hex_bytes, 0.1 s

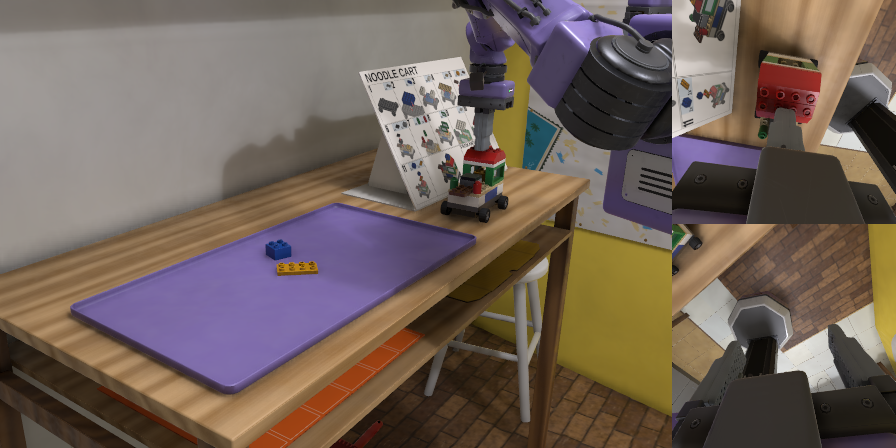R 574 121 1254, 0 100 0, 87 0 49, 94. L 288 286 1278, 0 100 0, 82 0 -58, 0. Camera 424, 0 34 94, 100 0 0

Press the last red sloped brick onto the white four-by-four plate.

8008008008008008000007FF7FE7D37FF80A800FFF
